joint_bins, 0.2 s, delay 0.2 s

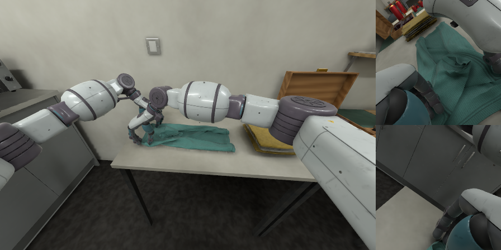R joints 123 13 -89 86 100 -55 -22, 713 243 26, 0 0 -100, -2 100 0, 30, tips 21 33 154, 30 83 155, 6 84 154. L joints 112 42 -68 69 109 -82 -68, 860 243 26, 1 0 -100, 3 100 0, 30, tips 21 -33 153, 30 -83 155, 6 -83 154. Torso joints 277. Base. Head 3 35. Camera 267 5 443, 82 4 -58, 5 -100 0

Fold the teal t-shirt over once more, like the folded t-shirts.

127 128 128 128 127 128 128 65 128 128 128 128 128 128 128 128 128 127 128 128 128 128 128 128 63 128 128 128 128 128 128 128 128 128 128 128 128 128 128 128
